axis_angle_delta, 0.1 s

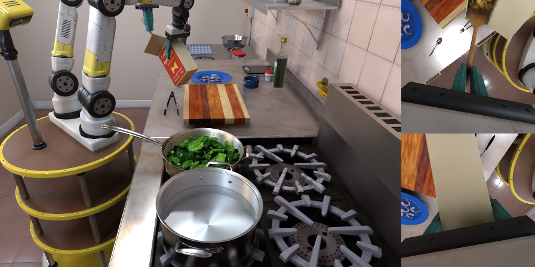R 510 -173 268, 3 31 -95, -100 9 0, 70. L 526 29 362, 0 -4 -100, -100 8 -1, 11. Camera -427 -1225 624, 63 59 -50, 68 -73 0

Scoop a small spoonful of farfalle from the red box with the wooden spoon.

right position: 0.0 0.2 0.5; rotation: -0.99 0.11 0.02 2.6; gripper: 6.5
left position: 0.1 1.4 -1.7; rotation: -1.00 0.06 0.00 7.6; gripper: 0.0
